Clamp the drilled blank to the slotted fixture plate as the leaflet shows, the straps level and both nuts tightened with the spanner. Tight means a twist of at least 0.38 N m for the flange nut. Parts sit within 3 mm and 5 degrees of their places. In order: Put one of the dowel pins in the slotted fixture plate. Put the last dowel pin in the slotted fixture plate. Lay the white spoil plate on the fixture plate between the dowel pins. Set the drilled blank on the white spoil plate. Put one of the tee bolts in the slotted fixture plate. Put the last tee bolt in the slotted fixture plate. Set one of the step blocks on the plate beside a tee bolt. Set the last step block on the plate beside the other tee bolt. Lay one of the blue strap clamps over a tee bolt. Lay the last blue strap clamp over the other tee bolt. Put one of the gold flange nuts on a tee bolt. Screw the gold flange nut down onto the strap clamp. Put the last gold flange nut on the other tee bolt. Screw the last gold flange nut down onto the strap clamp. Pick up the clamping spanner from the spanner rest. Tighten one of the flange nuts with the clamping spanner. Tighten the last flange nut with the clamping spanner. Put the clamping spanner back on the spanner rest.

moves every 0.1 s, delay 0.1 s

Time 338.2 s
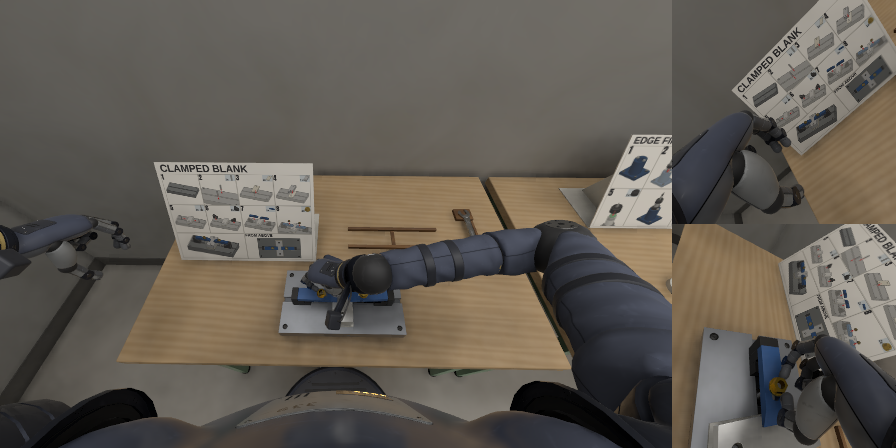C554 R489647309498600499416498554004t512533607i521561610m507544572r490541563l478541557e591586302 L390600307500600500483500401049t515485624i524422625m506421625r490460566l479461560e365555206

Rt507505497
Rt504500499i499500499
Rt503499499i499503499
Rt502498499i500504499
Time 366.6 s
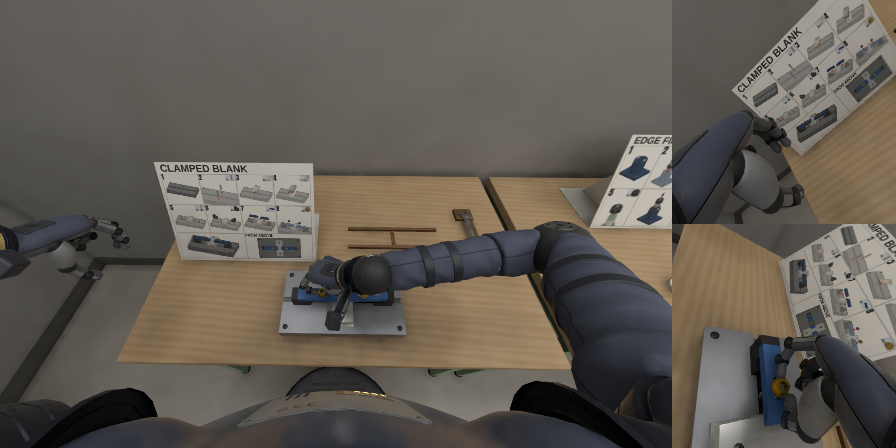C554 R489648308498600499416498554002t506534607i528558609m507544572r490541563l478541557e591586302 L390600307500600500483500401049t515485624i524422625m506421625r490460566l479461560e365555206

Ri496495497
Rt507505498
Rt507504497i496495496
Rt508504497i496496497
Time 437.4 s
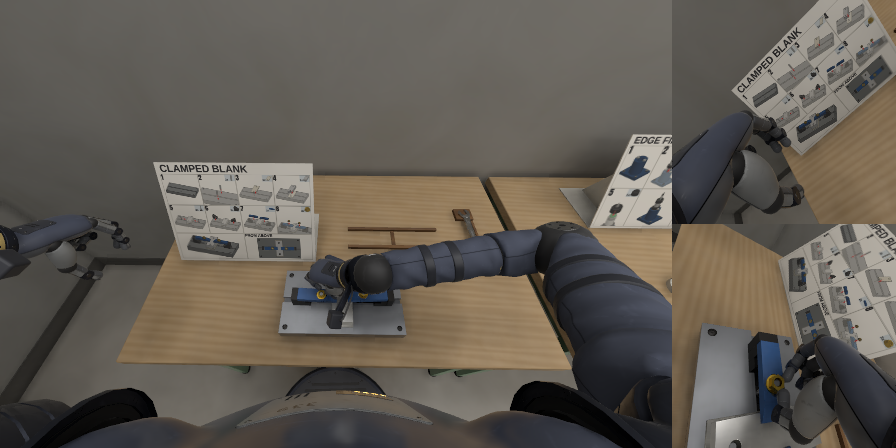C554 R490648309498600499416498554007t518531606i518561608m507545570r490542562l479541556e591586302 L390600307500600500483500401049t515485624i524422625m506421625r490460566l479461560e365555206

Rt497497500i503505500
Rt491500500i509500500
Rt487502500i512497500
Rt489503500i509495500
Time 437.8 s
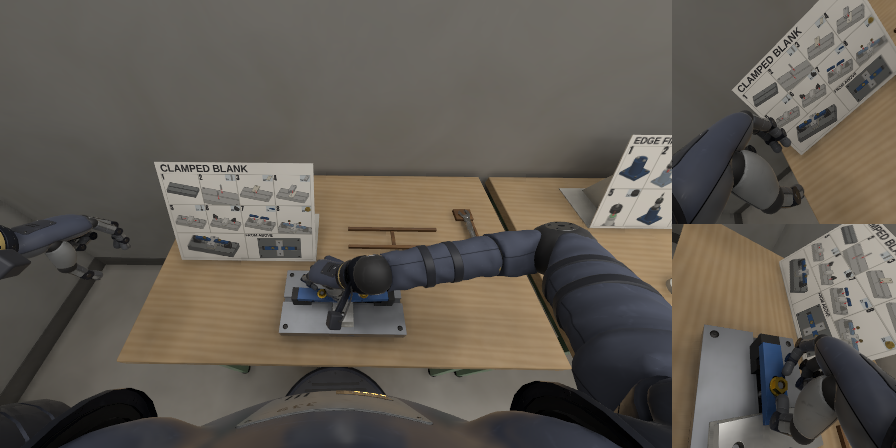C554 R490648309498600499416498554011t511529607i526565608m507545570r490542562l479541556e591586302 L390600307500600500483500401049t515485624i524422625m506421625r490460566l479461560e365555206

Rt495505500i504494499
Rt501507499i498493498
Rt505508499i495492498
Rt506506499
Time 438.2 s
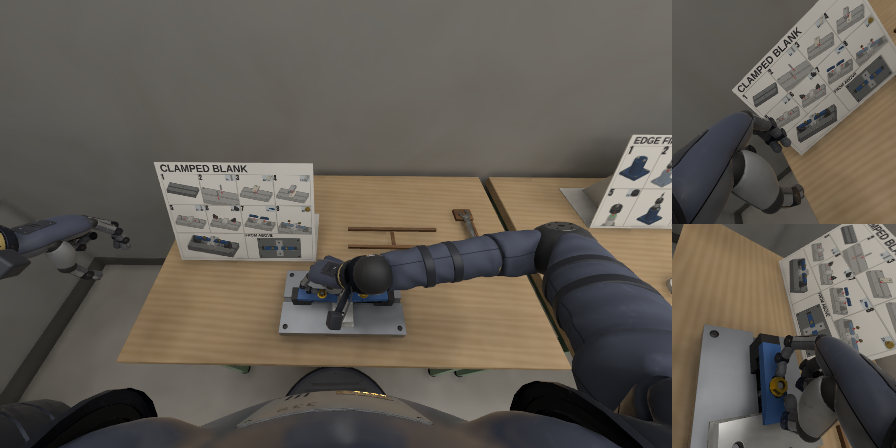C554 R490648309498600499416498554002t506535606i529559607m507545570r490542562l479541556e591586302 L390600307500600500483500401049t515485624i524422625m506421625r490460566l479461560e365555206

Rt504503499
Rt504502499i497497499
Rt504501499i496498498
Rt505501499
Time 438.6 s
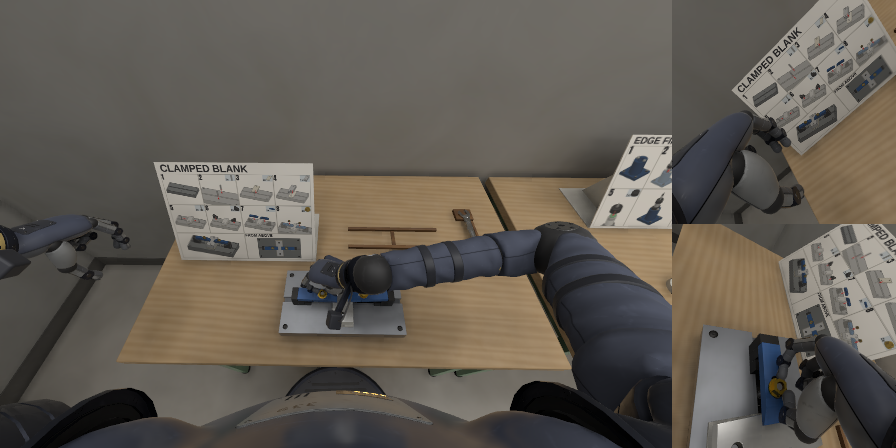C554 R490648309498600499416498554000t510536606i525558608m507545570r490542562l479541556e591586302 L390600307500600500483500401049t515485624i524422625m506421625r490460566l479461560e365555206

Rt505501499i496498498
Rt505501499
Rt505501499i497499499
Rt505501499i498499499
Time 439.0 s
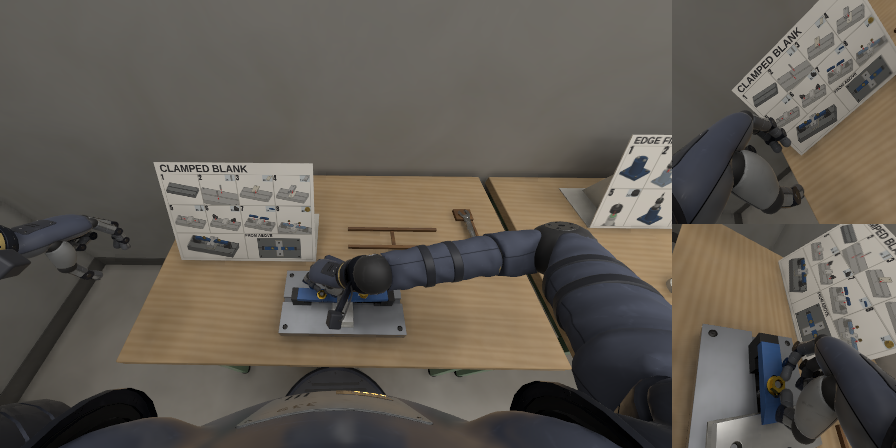C554 R490648309498600499416498554000t514536606i521558607m507545570r490542562l479541556e591586302 L390600307500600500483500401049t515485624i524422625m506421625r490460566l479461560e365555206

Rt502495501i498505501
Rt502494501i500508502
Rt501493501i500509502
Rt498496500i502505500
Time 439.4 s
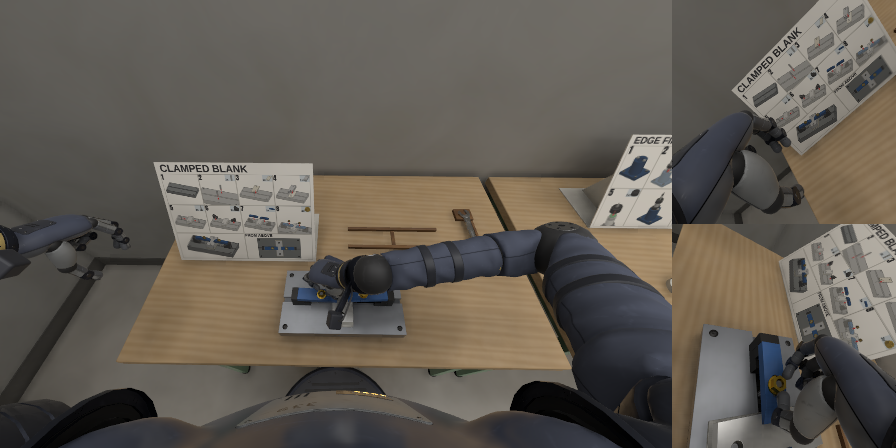C554 R490648309498600499416498554010t516530607i520565608m507545570r490542562l479541556e591586302 L390600307500600500483500401049t515485624i524422625m506421625r490460566l479461560e365555206

Rt494499500i506501500
Rt490502500i509497500
Rt490503500i509496500
Rt495504500i505495500
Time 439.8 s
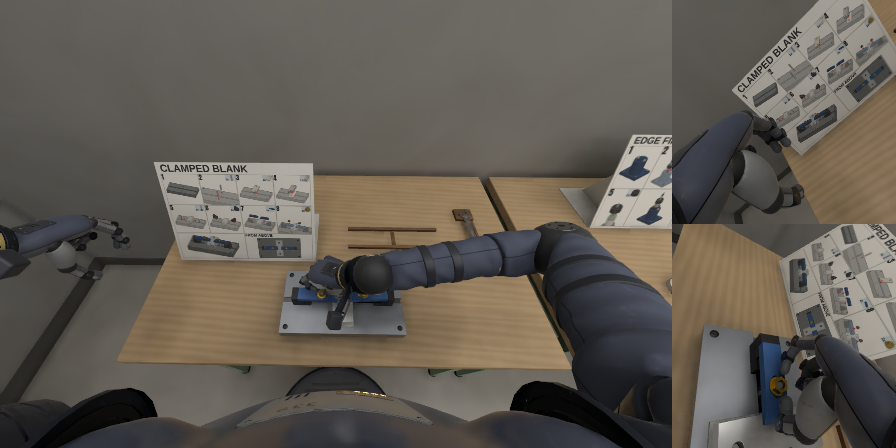C554 R490648309498600499416498554009t507530607i529564608m507545570r490542562l479541556e591586302 L390600307500600500483500401049t515485624i524422625m506421625r490460566l479461560e365555206

Rt500505500i499494499
Rt505508499i496492498
Rt505508498i495492497
Rt505504499i497495499
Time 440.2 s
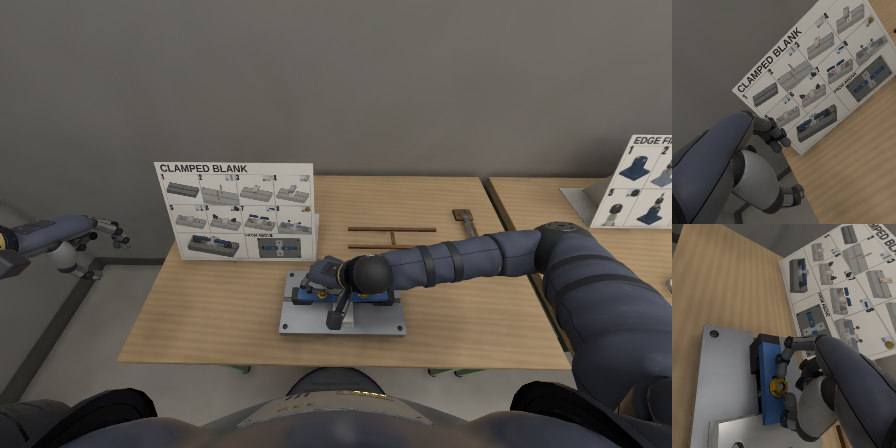C554 R490648309498600499416498554000t507536606i528557607m507545570r490542562l479541556e591586302 L390600307500600500483500401049t515485624i524422625m506421625r490460566l479461560e365555206

Ri497497499
hold
hold
Rt504502499i498497498
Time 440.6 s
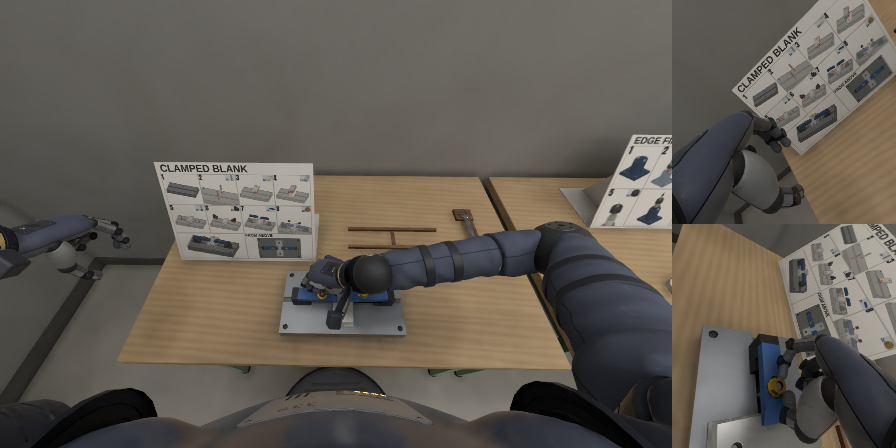C554 R490648309498600499416498554000t509536607i526558608m507545570r490542562l479541556e591586302 L390600307500600500483500401049t515485624i524422625m506421625r490460566l479461560e365555206

hold
Ri497497498
Rt504501498
Ri498498498
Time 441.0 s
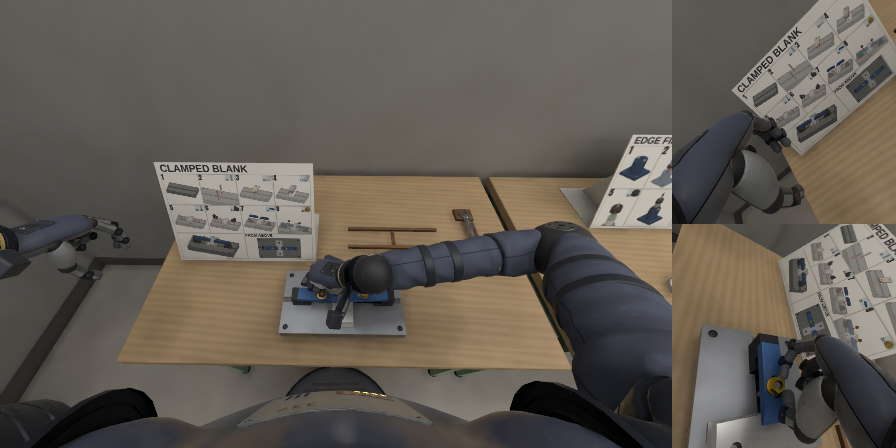C554 R490648309498600499416498554000t510537606i524558608m507545570r490542562l479541556e591586302 L390600307500600500483500401049t515485624i524422625m506421625r490460566l479461560e365555206

Rt499494501i502505501
Rt497494501i503507501
Rt496494501i504506501
Rt496497500i503503500
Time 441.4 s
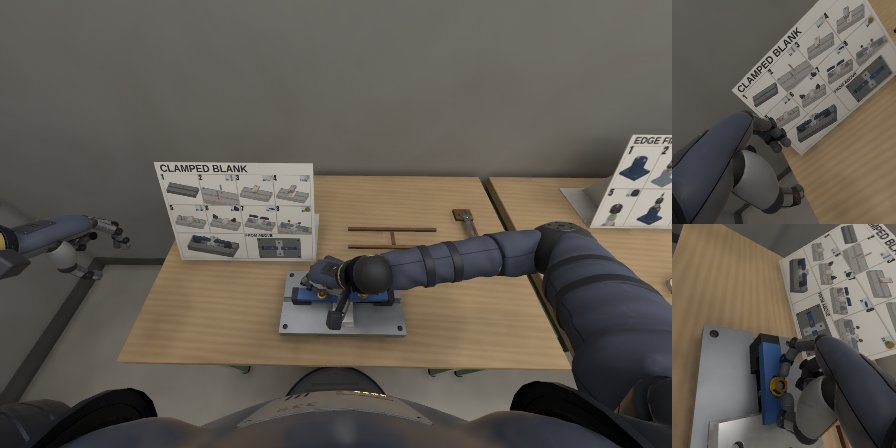C554 R490648309498600499416498554008t509531606i526564608m507545570r490542562l479541556e591586302 L390600307500600500483500401049t515485624i524422625m506421625r490460566l479461560e365555206

Rt496500500i503499500
Rt496501500i503498500
Rt498502500i502497500
Rt501503500i500496499
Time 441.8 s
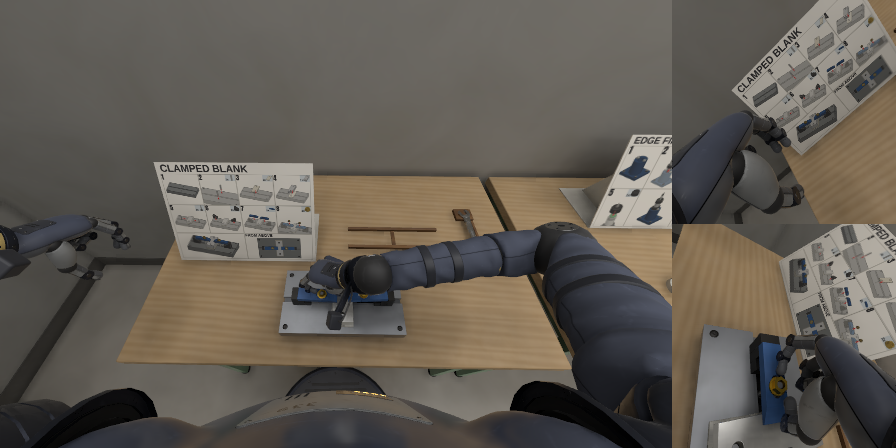C554 R490648309498600499416498554007t504531606i530562608m507545570r490542562l479541556e591586302 L390600307500600500483500401049t515485624i524422625m506421625r490460566l479461560e365555206

Rt504506499i496494498
Rt506508499i495493498
Rt505505499
hold
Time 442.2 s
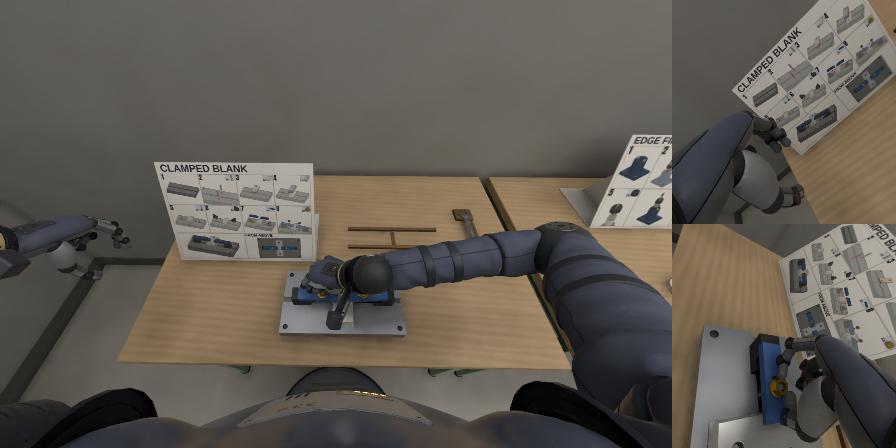C554 R490648309498600499416498554000t509537606i526557607m507545570r490542562l479541556e591586302 L390600307500600500483500401049t515485624i524422625m506421625r490460566l479461560e365555206

Rt503502499
hold
hold
Rt502501499
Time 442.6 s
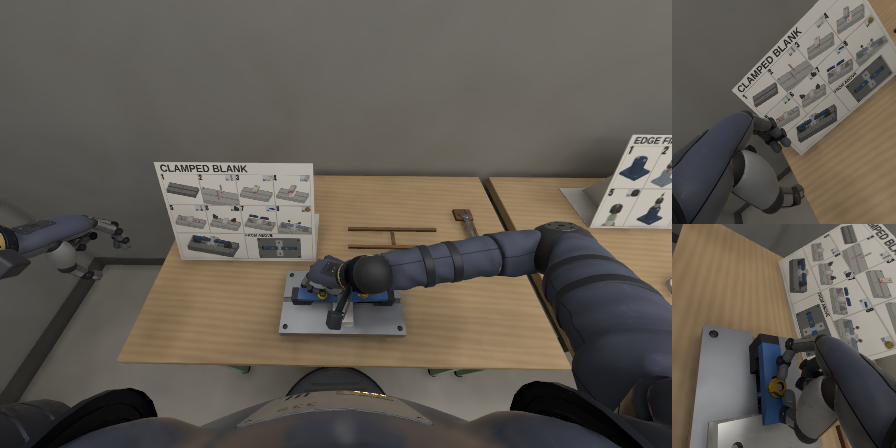C554 R490648309498600499416498554000t510537606i526557608m507545570r490542562l479541556e591586302 L390600307500600500483500401049t515485624i524422625m506421625r490460566l479461560e365555206

Rt503501499i498498498
hold
hold
Rt500502499i499498499
Rt497497500i501502500
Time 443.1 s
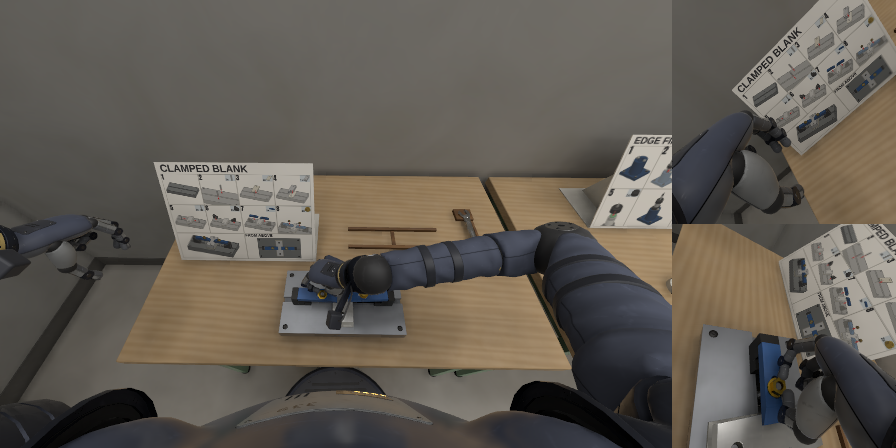C554 R490648309498600499416498554000t511537606i525557607m507545570r490542562l479541556e591586302 L390600307500600500483500401049t515485624i524422625m506421625r490460566l479461560e365555206

Rt495494501i503506501
Ri503507501
Rt501495501i500506501
Rt507496500i495504500
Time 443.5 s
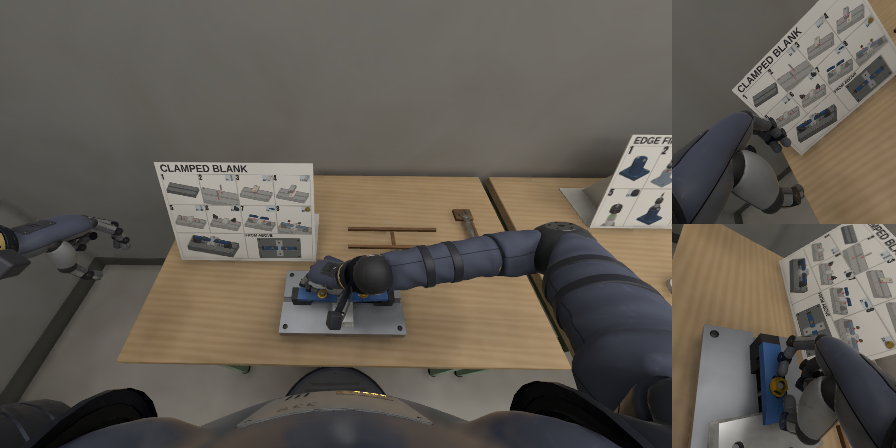C554 R490648309498600499416498554008t507531606i528564608m507545570r490542562l479541556e591586302 L390600307500600500483500401049t515485624i524422625m506421625r490460566l479461560e365555206

Rt510497500i491503500
Rt501500500i499500500
Rt498500500i501500500m500500501r500500501l500500501
Rt502498500i498501500m500499504r500500502l500500502
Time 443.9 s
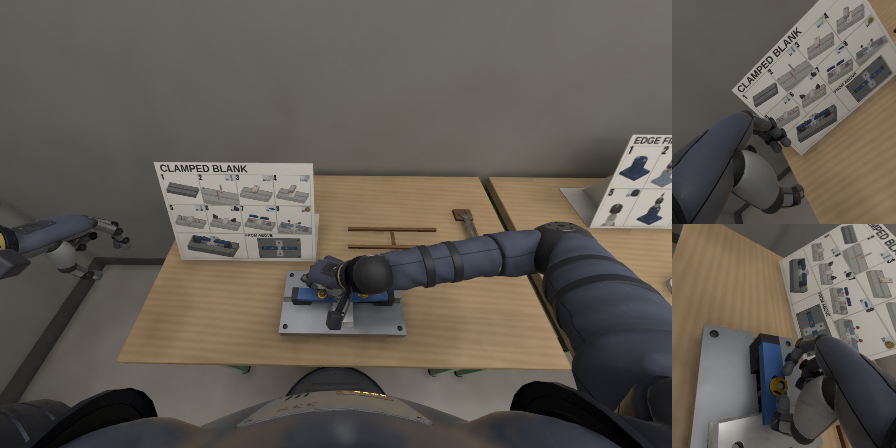C554 R490648309498600499416498554011t512529607i524566608m507545570r490542562l479541556e591586302 L390600307500600500483500401049t515485624i524422625m506421625r490460566l479461560e365555206

Rt505497500i495502500
Rt505496500i496503500m499499503r499500502
R500498498i498503500l500499501
R500495496500499500500i498502500m500500501r500499501
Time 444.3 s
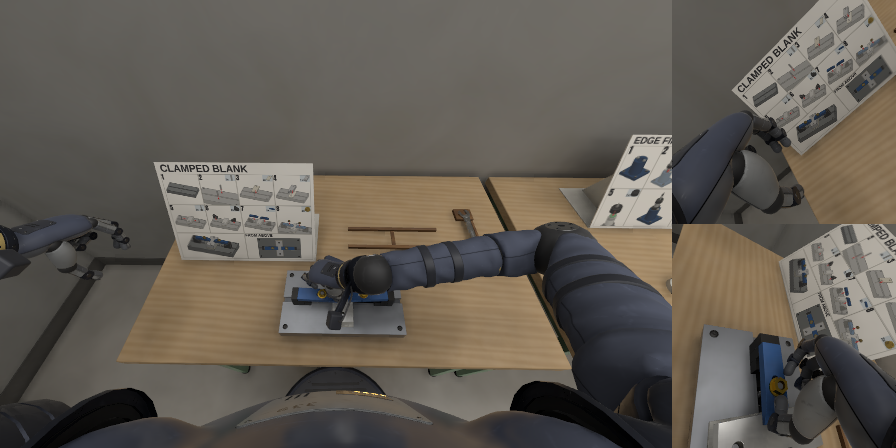C554 R490648309498600499416498554015t517526606i519568608m506544574r490542564l479541558e591586302 L390600307500600500483500401049t515485624i524422625m506421625r490460566l479461560e365555206

R500493497500493501500r500499501e502487506
R500494499500485500500l500499501e502478511
R500496500500475500500e499468515
R499497500500470500500
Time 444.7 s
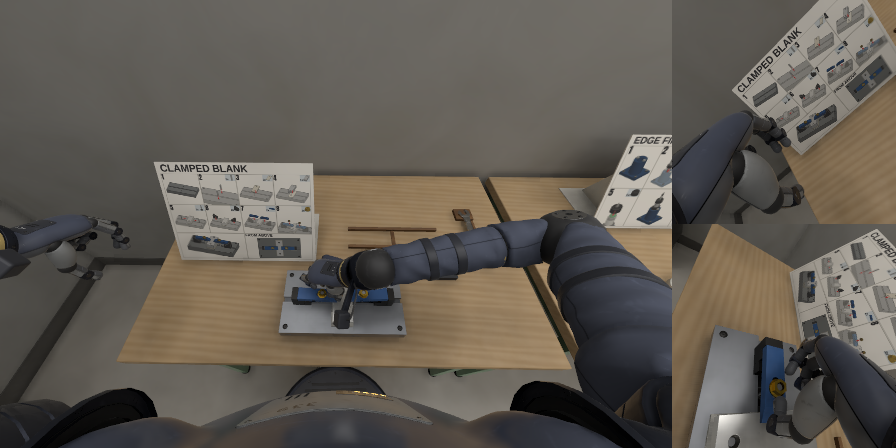C554 R490646308498600499409498540017t517525606i517570608m506544574r490541565l478539559e592581304 L390600307500600500483500401049t515485624i524422625m506421625r490460566l479461560e365555206

R499497501500471500500
R499498500499474500500
R499499500499476500500
R500500501500476500500e481473512
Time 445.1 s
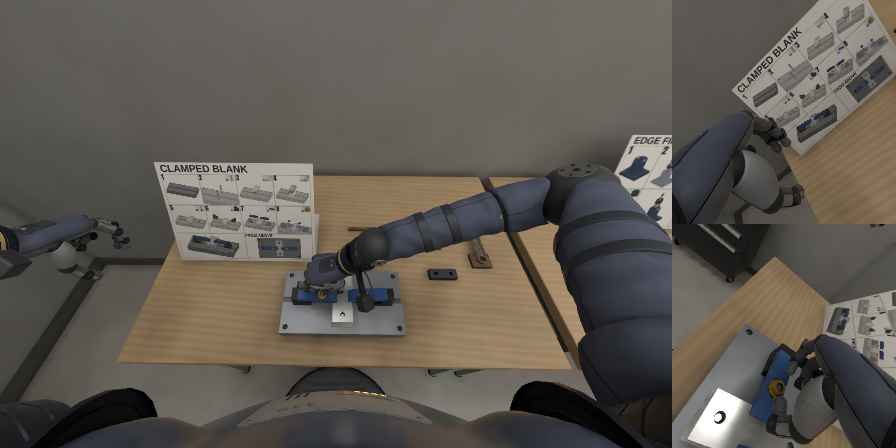C554 R489645307498600498400498500017t517525606i517570608m506544574r490540566l478539560e587564312 L390601307500600500483500401049t515485624i524422625m506421625r490460566l479461560e365555206

R500500501500477500500e490497504
R499500499500477500500e499518498
R499499499500476500500e500529495
R500500499500470500500
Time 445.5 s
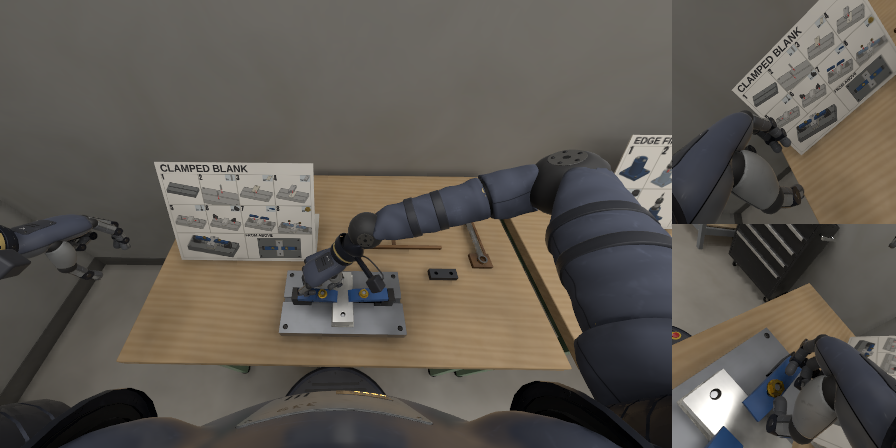C554 R489645308499600498408499462017t517525606i517570608m506544574r490540566l478539560e582564314 L390600307500600500483500401049t515485624i524422625m506421625r490460566l479461560e365555206

R500500499500462500500
R498500498500456500500
R498501499500455500500
R499503499500458500500e461505507
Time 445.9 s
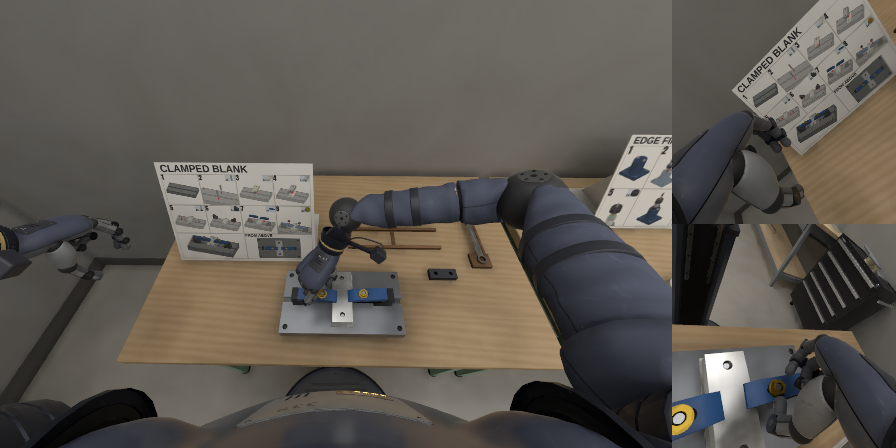C554 R489645307500600498446499416017t517525606i517570608m506544574r490540566l478539560e571571316 L390601307500600500483500401049t515485624i524422625m506421625r490460566l479461560e365555206

R500505499500462500500
R500506499500469499500
R500506499500478499500
R500504500500487500500
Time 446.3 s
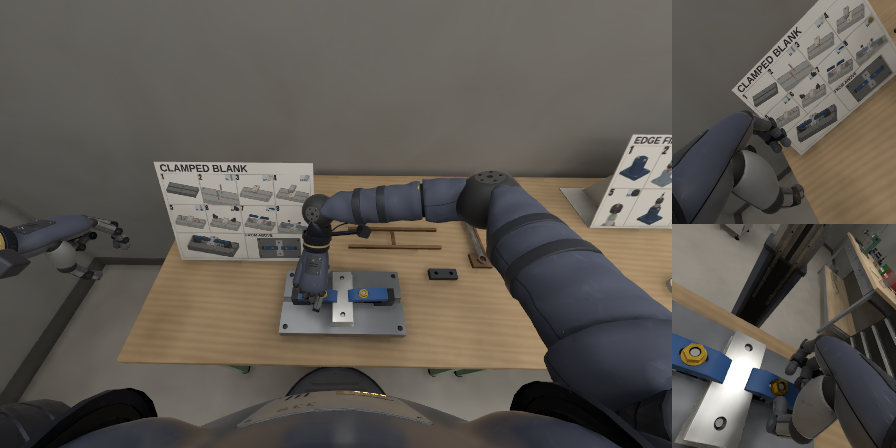C554 R489647307501600498489498401017t517525606i517570608m506544574r490540566l478539560e558573317 L390600307500600500483500401049t515485624i524422625m506421625r490460566l479461560e365555206

R500502500500494500500
hold
hold
Rt500501500i500499500
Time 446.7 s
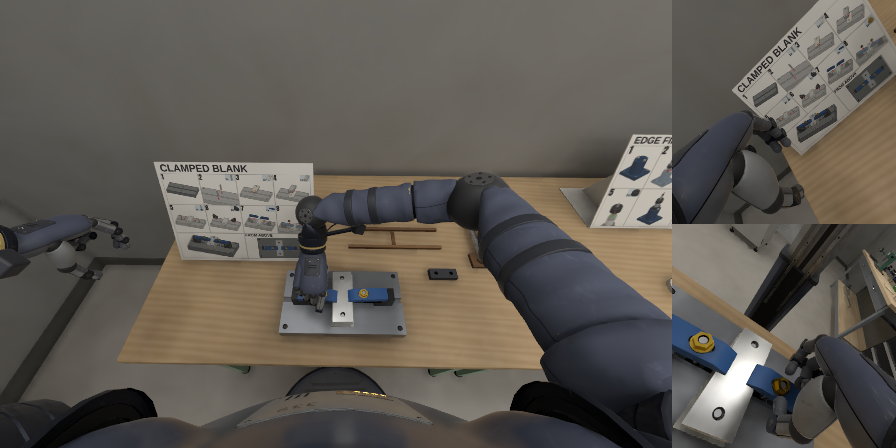C554 R489648307502600498495498400017t517525606i517570608m506544574r490540566l478539560e556573317 L390600307500600500483500401049t515485624i524422625m506421625r490460566l479461560e365555206

Rt500505500i500495500
hold
Ri500495500
Ri501494500
Rt500501500
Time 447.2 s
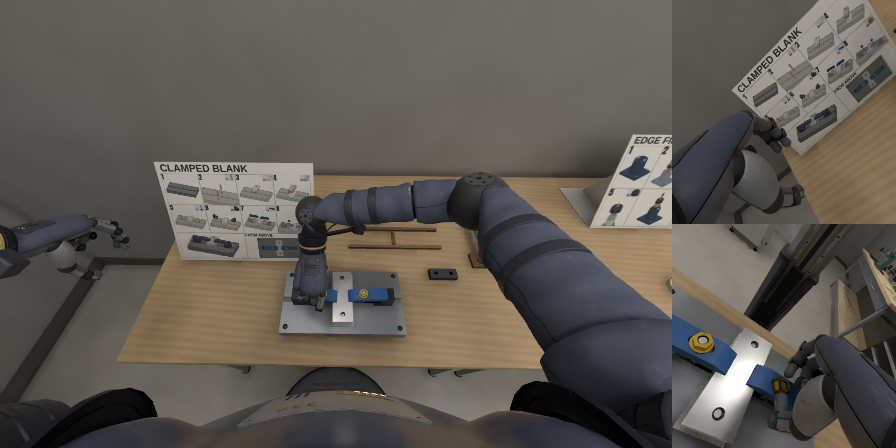C554 R489648307502600498495498400009t517529606i517564608m507544574r490540566l478539560e556573317 L390600307500600500483500401049t515485624i524422625m506421625r490460566l479461560e365555206

Rt500502500i501494500
Rt500503500i500500499
Rt500504500
Rt500500499i500497498
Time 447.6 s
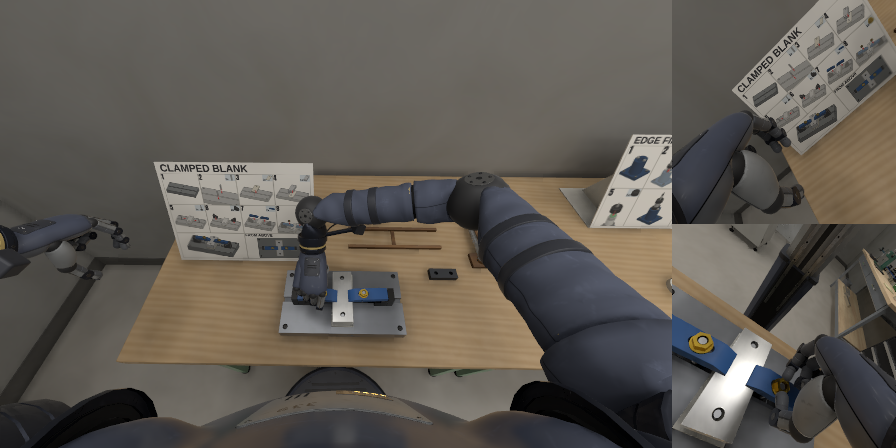C554 R489648307502600498495498400006t517531607i518561608m507544574r490540566l478539560e556573317 L390600307500600500483500401049t515485624i524422625m506421625r490460566l479461560e365555206

Rt501502498i501493498m500500498r500500498l501501498
Rt501504497i502491497m500500497r500500497
Ri501493497m500500497l501501497
Rt500506497i501493497m500500497r500500497
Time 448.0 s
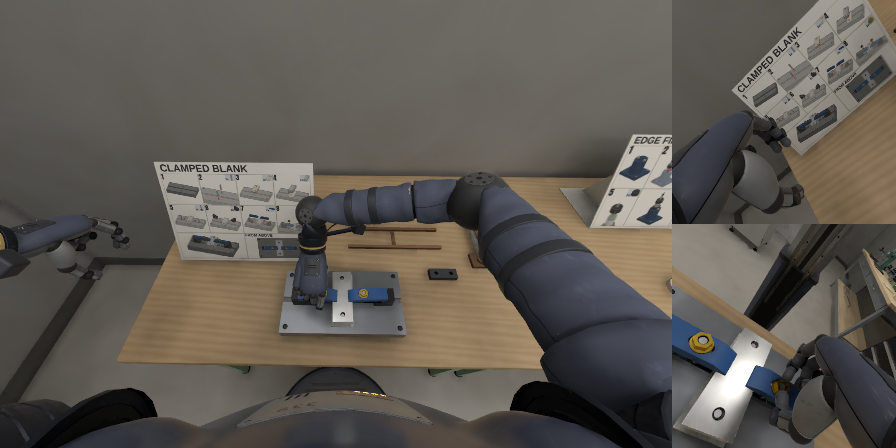C554 R489648307502600498495498400005t518531606i518559608m507544573r490541564l479540558e556573317 L390600307500600500483500401049t515485624i524422625m506421625r490460566l479461560e365555206

Rm500500497r500500497l501500498
R501500501m500500497l500500498
Rt500505497m500500497r500500497l500500498
R500500502
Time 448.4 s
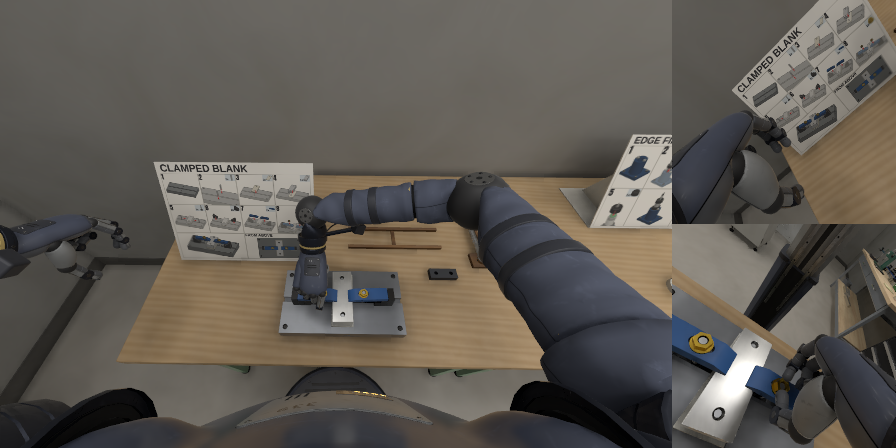C554 R489648307502600498495498400005t518532606i518560608m507544569r490540561l479540555e557573317 L390600307500600500483500401049t515485624i524422625m506421625r490460566l479461560e365555206

Rm500500497r500501497l500501498
hold
Rm500500497r500501498l500501498
hold
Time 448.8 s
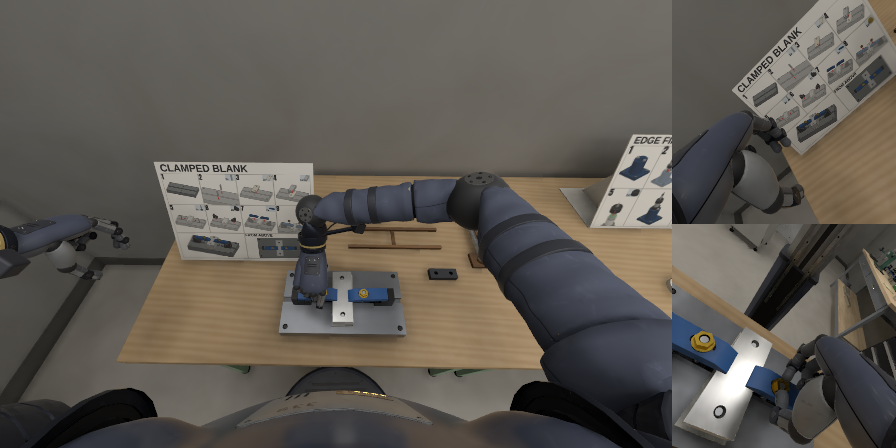C554 R489648307502600498495498400005t518532607i518560608m507544564r490541557l478541552e556573317 L390600307500600500483500401049t515485624i524422625m506421625r490460566l479461560e365555206

hold
R500500500501505500500m500501499r500501499l500501499e503496501
R500500500501512500500
R501500500500517500500
R501500501499519501500
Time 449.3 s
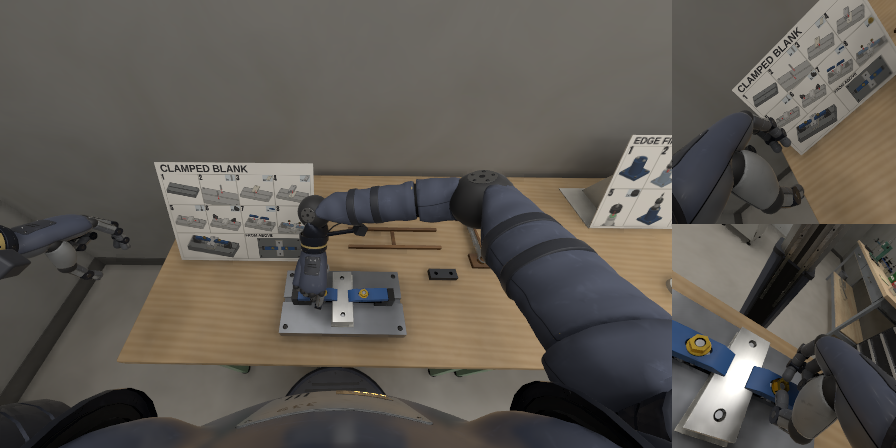C554 R489648307502600499486499401005t518532607i518560608m507545563r490542556l478542551e558572318 L390601307501600500483500401049t515485624i524422625m506421625r490460566l479461560e365555206

R500501501500518501500
R500501501500518500500
R500501500500518500500e517498498
R501501500500518500500
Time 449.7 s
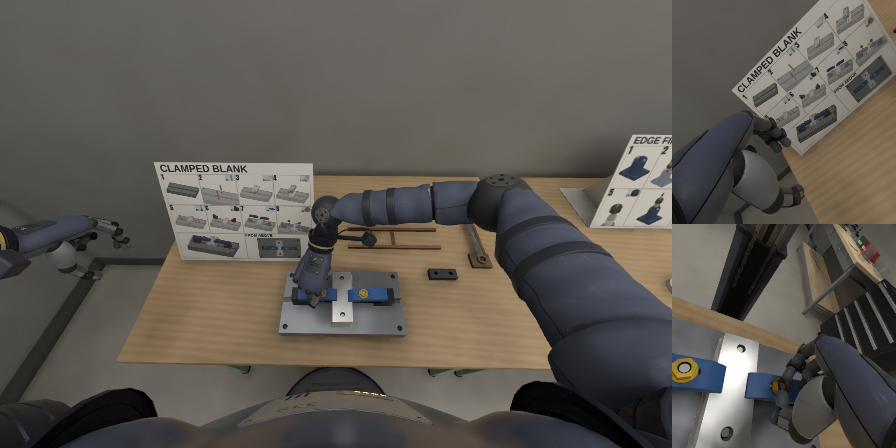C554 R488648308501600498457498410005t517532607i518560608m507545563r490542556l478542551e567573316 L390600307500600500483500401049t515485624i524422625m506421625r490460566l479461560e365555206

R501500501500515500500
R501500501500511501500
R500500500500499500500
hold
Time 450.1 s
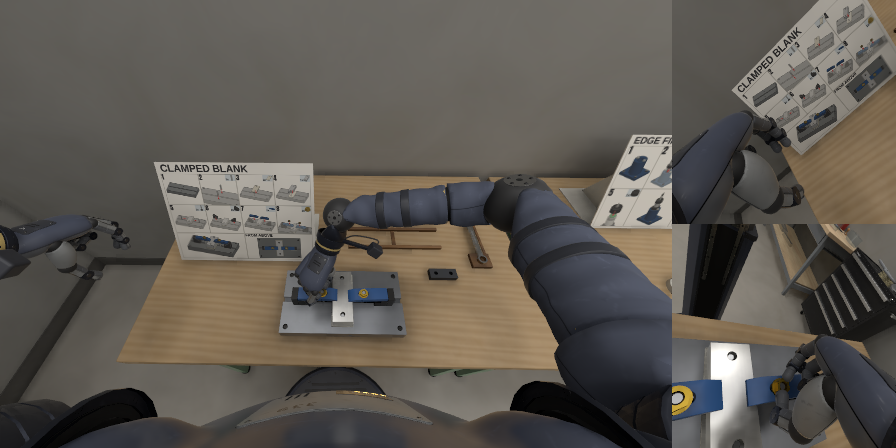C554 R489648308500600498441498419005t517532607i518560608m507545563r490542556l478542551e572573315 L390600307500600500483500401049t515485624i524422625m506421625r490460566l479461560e365555206

hold
hold
hold
R501500500500508500500
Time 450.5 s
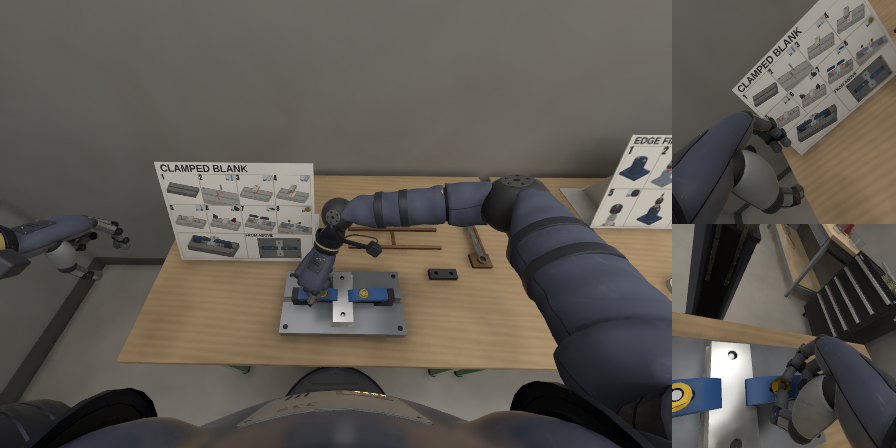C554 R488648308501600498444499417005t518532607i518560608m507545563r490542556l478542551e571573316 L390600307500600500483500401049t515485624i524422625m506421625r490460566l479461560e365555206

R501500500500515500500
R501500500500518500500
R501500500500519500500e514494498
R501500501500519500500
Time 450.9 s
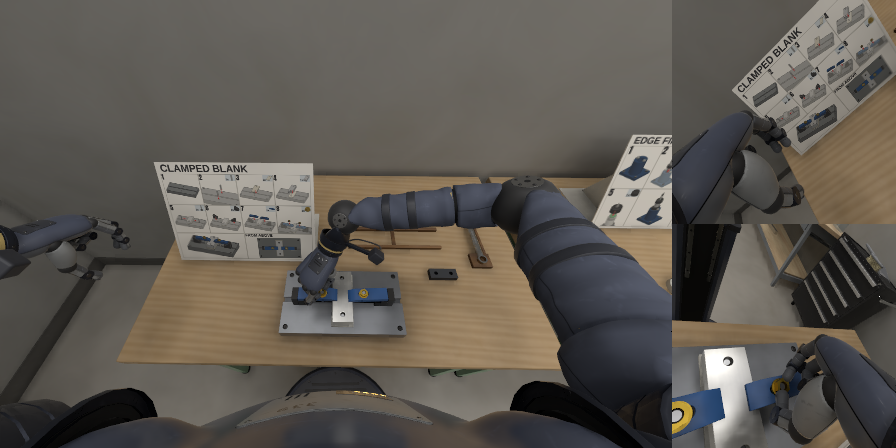C554 R489648308501600498428499431005t517532607i518560608m507545563r490542556l478542551e576572315 L390600307500600500483500401049t515485624i524422625m506421625r490460566l479461560e365555206

R501500501500518501500
R501500501500518500500
R501500501500519500500
R501501501500519500500
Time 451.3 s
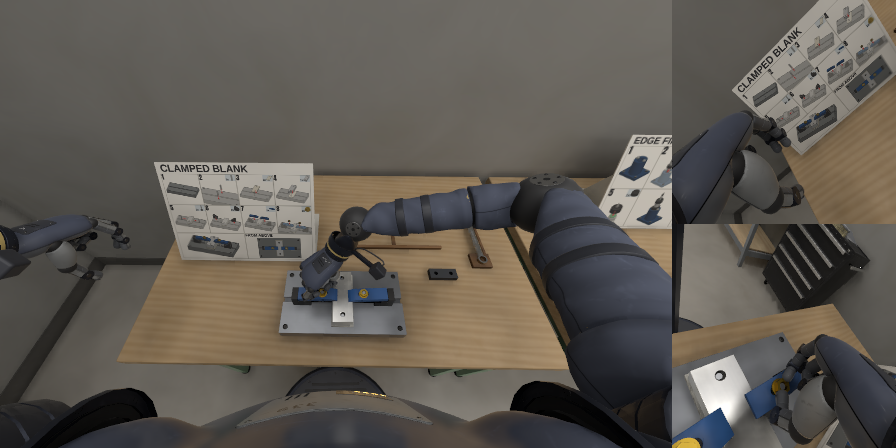C554 R489648308500600497412499453005t517532607i518560608m507545563r490542556l478542551e581569314 L390600307500600500483500401049t515485624i524422625m506421625r490460566l479461560e365555206

R501501500500518500500e506487501
R501500500501518500500
R501500500500518500500
R501501500500519500500
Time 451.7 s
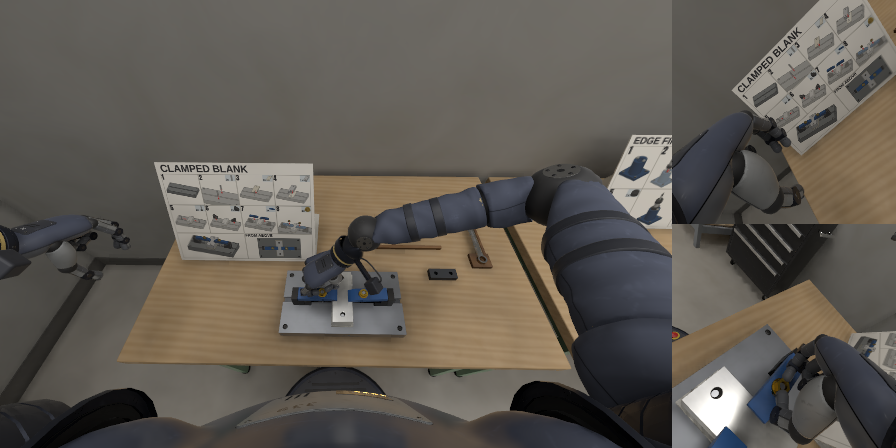C554 R489648308499600498403499475005t517532606i518560608m507545563r490542556l478542551e583565314 L390601307500600500483500401049t515485624i524422625m506421625r490460566l479461560e365555206

R501500500500519500500
R501500499500519500500
R501501500500519500500
R501501500500518500500
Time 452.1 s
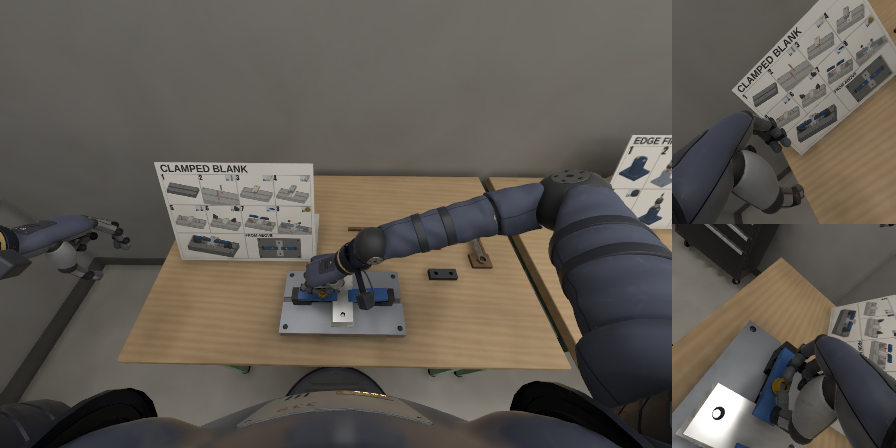C554 R489648308499600498400499506005t517532606i518560608m507545563r490542556l478542551e589571310 L390601307500600500483500401049t515485624i524422625m506421625r490460566l479461560e365555206

R501500500500518500500
R501501500500519500500
R500501501500519500500
R500500500500519500500
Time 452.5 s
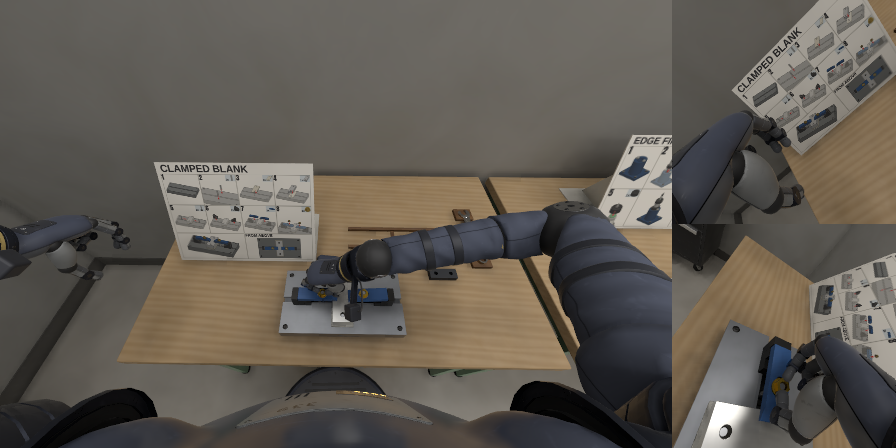C554 R489648308498600498406499533005t517532606i518560608m507545563r490542556l478542551e592582304 L390601307500600500483500401049t515485624i524422625m506421625r490460566l479461560e365555206

R501500500500519500500
R501501500500518500500e497518491
R501500500501518500500
R500500500501519499500
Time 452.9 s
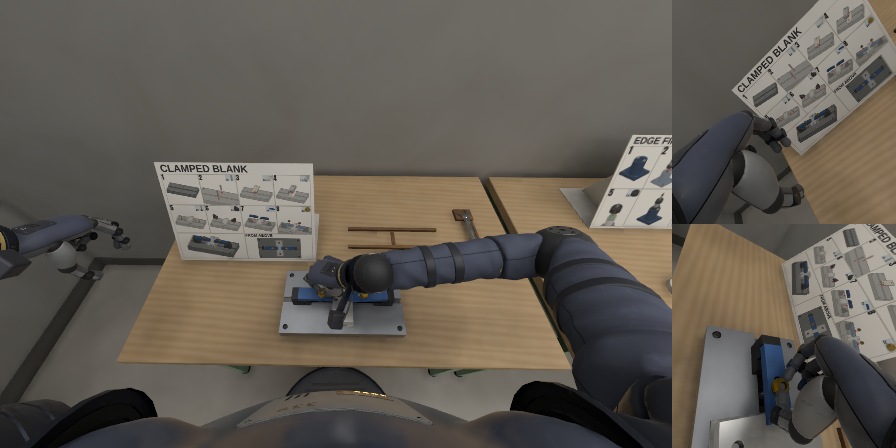C554 R490648308497600499419498558005t517532606i518560609m507545563r490542556l478542551e591590300 L390600307500600500483500401049t515485624i524422625m506421625r490460566l479461560e365555206

R500500500500519499500
R500500499500518500500
R500501499500518500500e489514495
R500501499500518500500
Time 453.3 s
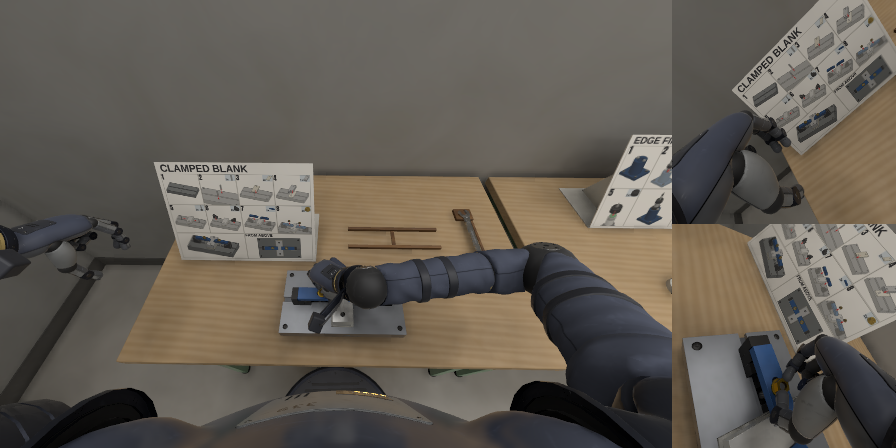C554 R490648308497600500438499578005t517532606i518560609m507545563r490542556l478542551e587597297 L390600307500600500483500401049t515485624i524422625m506421625r490460566l479461560e365555206

R501500500500518499500
R501500500500518499500
R500501500500519500500
R500501499500519500500
